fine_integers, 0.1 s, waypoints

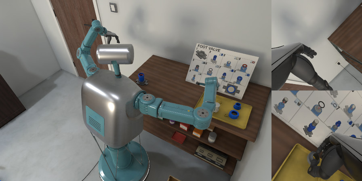R 592 -444 38, 6 -1 -100, 100 -3 6, 11, tips 17 27 107, 18 64 108, 6 44 70. L 439 368 261, 0 0 -100, -100 0 0, 96, tips 15 12 123, 21 -106 124, 4 -106 125. Base. Camera -436 -739 999, 51 54 -67, 66 -75 -10
59244,-44368,3830,22260,21550,569,1149,1747,2736,10679,1760,6414,10789,621,4357,7026,43948,36839,26142,22209,-22217,8,9600,1513,1196,12310,2121,-10565,12424,412,-10618,12530,0,0,0

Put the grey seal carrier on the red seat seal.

59242,-44368,5630,22273,21551,562,0,1736,3008,10512,1814,5869,10638,621,4357,6726,43952,36834,26142,22207,-22219,9,9600,1513,1196,12310,2121,-10565,12425,412,-10619,12530,-18,23,3
